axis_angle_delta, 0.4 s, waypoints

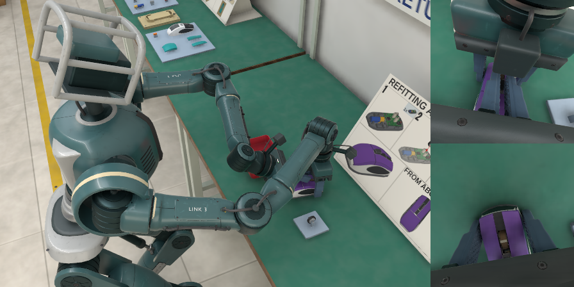R 583 -83 12, -1 0 -100, -5 -100 0, 53. L 551 -81 56, 86 -4 -51, -5 -100 0, 8. Base. Camera 211 -899 978, 9 74 -67, 98 -17 -6

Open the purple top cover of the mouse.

right position: 0.0 0.0 -0.8; rotation: 0.96 -0.28 0.02 0.3; gripper: 4.7
left position: 0.0 0.0 1.0; rotation: -0.31 -0.94 0.11 0.5; gripper: 0.0
base: 0.0 0.0 0.0
